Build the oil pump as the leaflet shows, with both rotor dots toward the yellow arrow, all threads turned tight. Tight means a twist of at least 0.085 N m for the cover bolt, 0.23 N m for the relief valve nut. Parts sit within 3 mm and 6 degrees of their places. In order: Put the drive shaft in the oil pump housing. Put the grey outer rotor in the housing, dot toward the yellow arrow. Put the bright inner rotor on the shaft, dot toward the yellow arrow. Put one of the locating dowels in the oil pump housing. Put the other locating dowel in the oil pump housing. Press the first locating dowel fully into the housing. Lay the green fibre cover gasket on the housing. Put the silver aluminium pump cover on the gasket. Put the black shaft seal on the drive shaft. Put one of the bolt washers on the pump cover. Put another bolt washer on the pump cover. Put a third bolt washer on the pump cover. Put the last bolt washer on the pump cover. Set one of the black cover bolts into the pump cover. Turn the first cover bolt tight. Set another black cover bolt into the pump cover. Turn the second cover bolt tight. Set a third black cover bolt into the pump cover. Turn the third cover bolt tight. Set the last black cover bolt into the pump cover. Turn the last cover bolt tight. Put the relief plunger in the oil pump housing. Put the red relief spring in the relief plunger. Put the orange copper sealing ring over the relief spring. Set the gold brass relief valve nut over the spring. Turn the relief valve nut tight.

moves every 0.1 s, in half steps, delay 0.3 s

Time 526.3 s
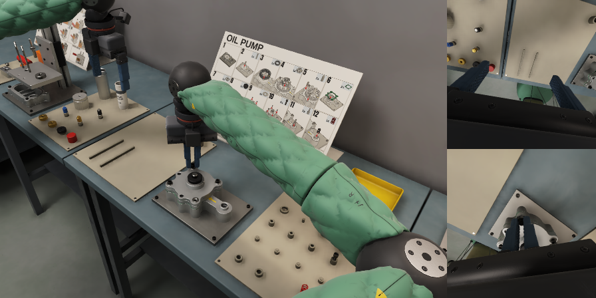C538 R485637413500600500599500511009e558597311 L428606458499600499576500435110e308583446

R501496498501526498500
R501496498500512500500
hold
hold
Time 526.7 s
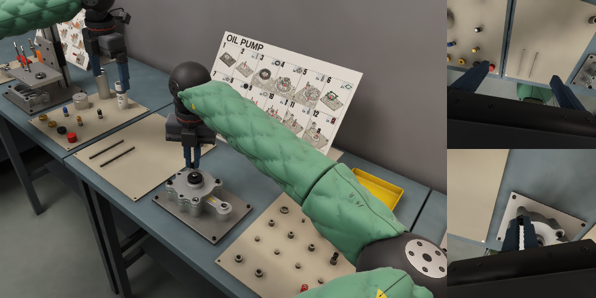C538 R485637413500600500599500487009e558597312 L428606458499600499576500435110e308583446

R501496498501518498500
R501496498501548498500
R501496498502572501500
R501496498502580501500
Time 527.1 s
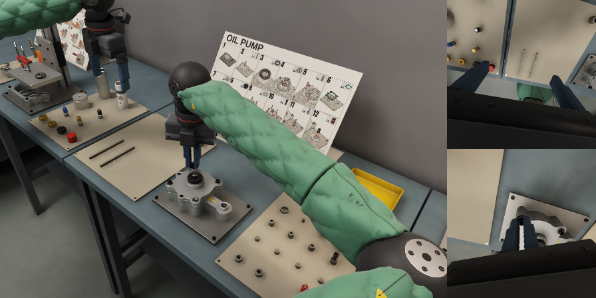C538 R485637413500600500599500484009e558597312 L428606458499600499576500435110e308583446

R501496498500580500500
R501496498500582500500
R501496498500584500500
R501496498501582498500
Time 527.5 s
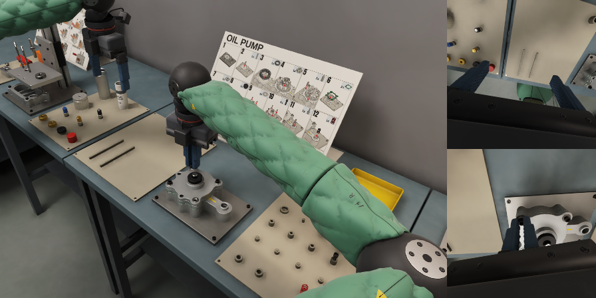C538 R485637412500600500579500439009e558598312 L428606458499600499576500435110e308583446

R501496498501582498500
R501496498500580500500
R501496498500580500500
R501496498500582500500
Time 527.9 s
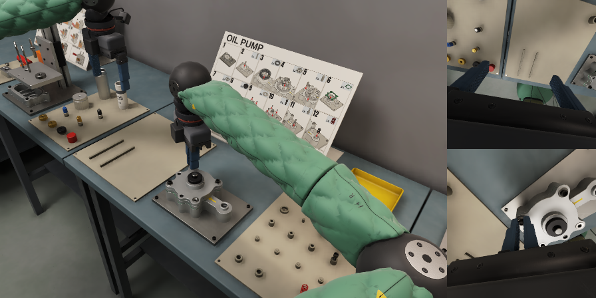C538 R485637412500600499532499405009e558598312 L428606458499600499576500435110e308583446

R501496498501564498500
R501496498500536500500
hold
hold
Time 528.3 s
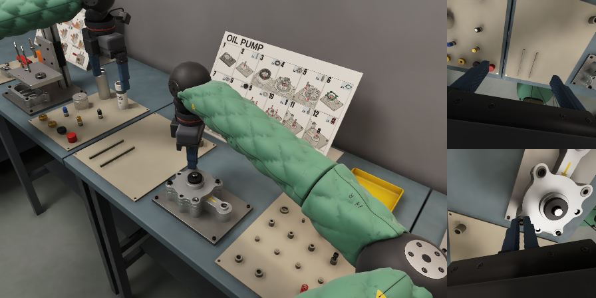C538 R484637411500600499475499403009e558598312 L428606458499600499576500435110e308583446

R501498498500500500507
hold
hold
R499496496
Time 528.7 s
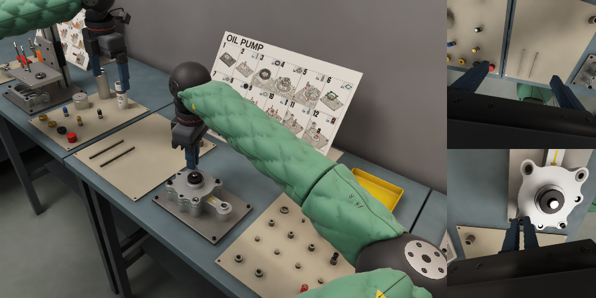C538 R484637411500600499466499406009e558598312 L428606458499600499576500435110e308583446

hold
hold
hold
hold
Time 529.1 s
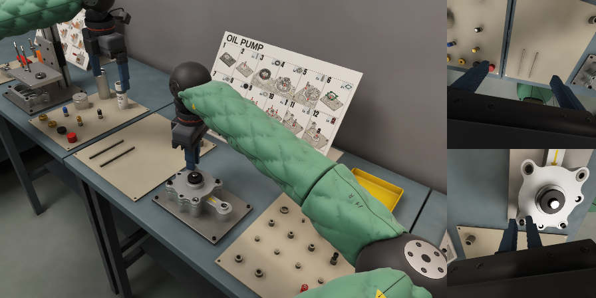C538 R484637411500600499466499406016e558598312 L428607458499600499576500435110e308583446

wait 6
R501498496
hold
hold
hold
R499496498500486500500
R499496498500462500500
R501496498500442500500
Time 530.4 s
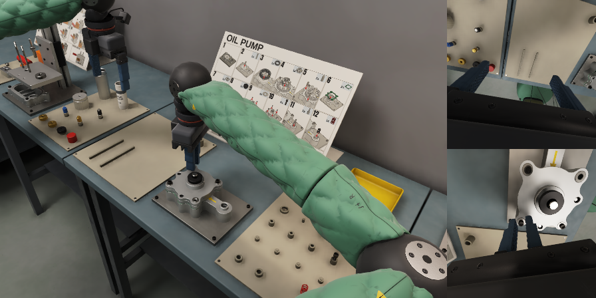C538 R484637411500600499466499406016e558598311 L428606458499600499576500435110e308583446

R501496498502434501500
R499498498502436501500
R499498498500436500500
R499496498500436500500
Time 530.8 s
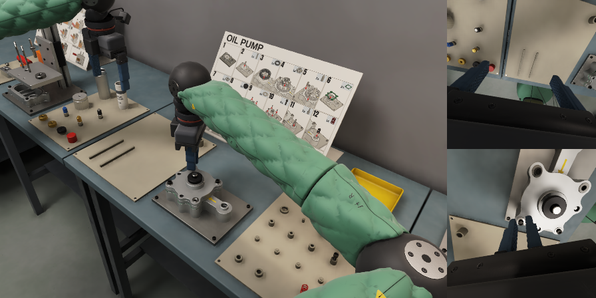C538 R484637411500600499495499400016e558598312 L428606458499600499576500435110e308583446

R501496498500436500500
R501498498500434500500
R501498498500436500500
R499496498500434500500
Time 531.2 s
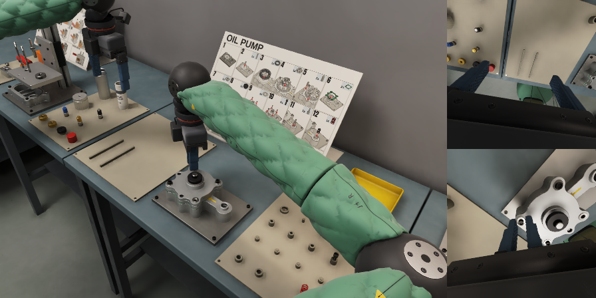C538 R485637412500600499540499409016e558598312 L428606458499600499576500435110e308583446

R499496498500434500500
R501496498502436501500
R501498496502436501500
R501498496500434500500
